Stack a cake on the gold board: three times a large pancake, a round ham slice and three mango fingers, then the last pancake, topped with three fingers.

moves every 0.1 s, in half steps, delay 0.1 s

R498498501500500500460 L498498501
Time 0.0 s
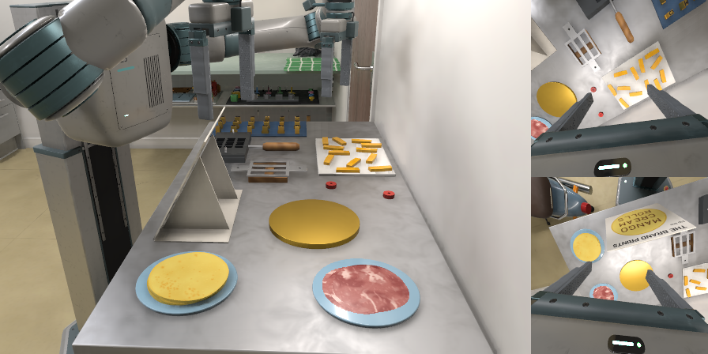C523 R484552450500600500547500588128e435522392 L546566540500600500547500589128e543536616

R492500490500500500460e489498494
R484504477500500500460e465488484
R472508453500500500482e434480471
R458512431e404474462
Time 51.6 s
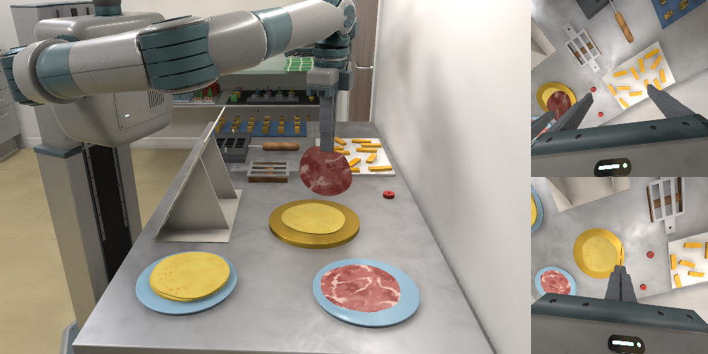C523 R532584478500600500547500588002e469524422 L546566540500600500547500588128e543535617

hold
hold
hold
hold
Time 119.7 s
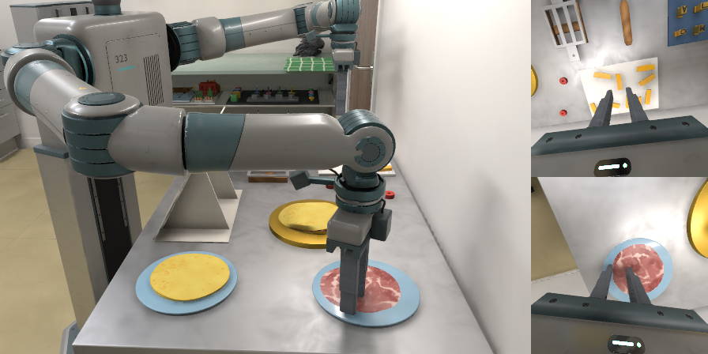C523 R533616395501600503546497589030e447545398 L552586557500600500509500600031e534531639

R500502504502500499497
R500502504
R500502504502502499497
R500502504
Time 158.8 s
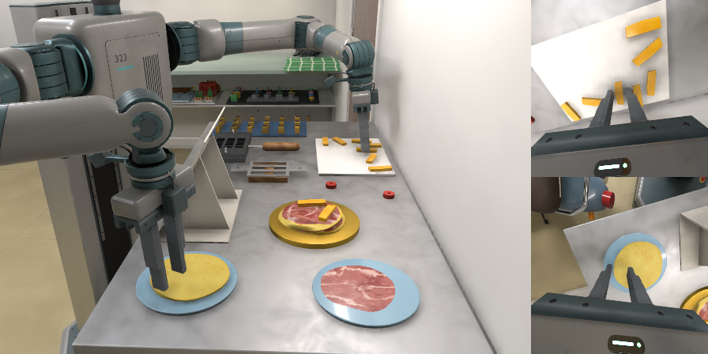C523 R461609403502600504546496588036e377540377 L573615560514599497521500598029e533541642

hold
hold
hold
L498498501500500500496
hold
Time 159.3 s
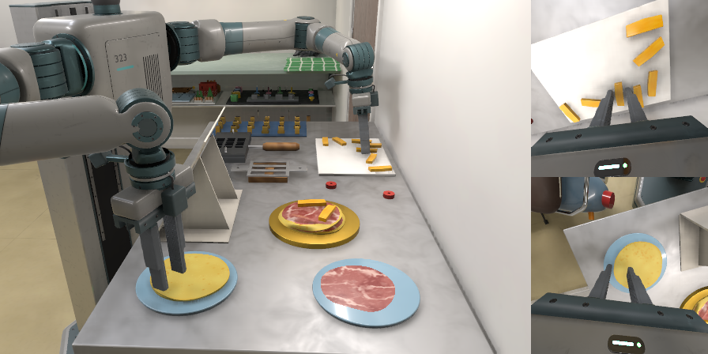C523 R461609403502600504547496588036e377540377 L573616560514599497521500598029e533541642

L498498501500500500496
hold
L498498501500500500496
hold
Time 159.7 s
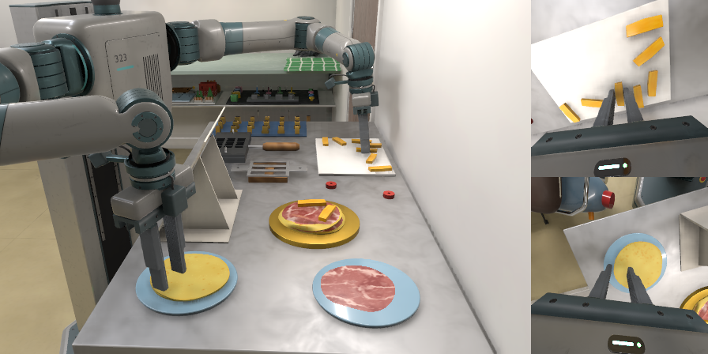C523 R461609403502600504547496588036e377540377 L573616560513599497521500598019e533541642

L498498501500500500496
hold
L499498503500500500496
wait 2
L496482502
L494462502
L489434500
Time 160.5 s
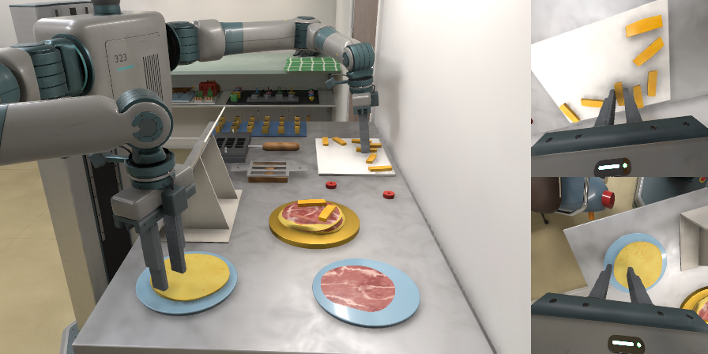C523 R461609403502600504547496588036e377540377 L573616560513599497521500598018e533541642

L484416494
L472414470500506500500e509462481
L460424445500514500500
L450450417502520499500
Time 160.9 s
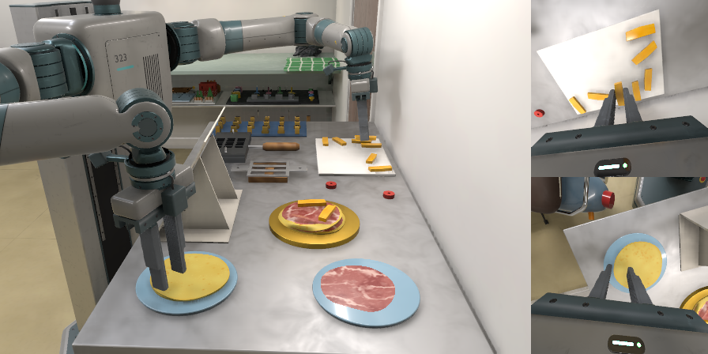C523 R461609403502600504547496588036e377540377 L571605559514599497521500598018e533537642

L441474397502524499500
L439490385500526500500e538488406
L437496381500528500500
L435498382498528501500
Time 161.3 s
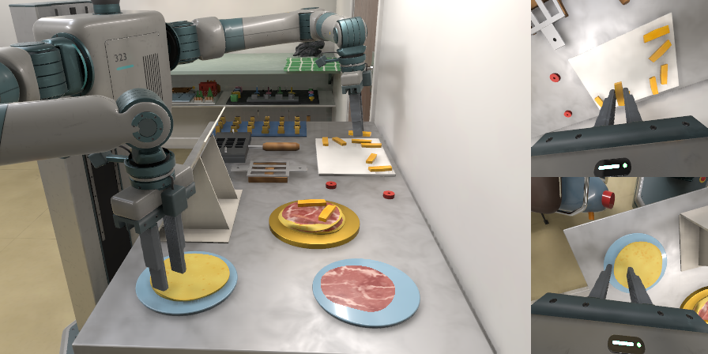C523 R461609403502600504547496588036e377540377 L563599545514599496532499595018e538534631

L434496380498528501500
L436496379498526501500
L436496379498526501500e524492381
L436496379500526500500
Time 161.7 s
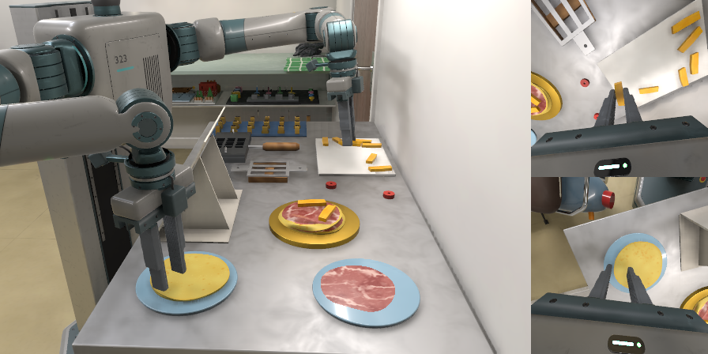C523 R460609403502600504547496588036e377540377 L553599526513599494546500589018e543533615

L434496380500528500500
L434498380498528501500
L434498380498528501500
L434498380498528501500
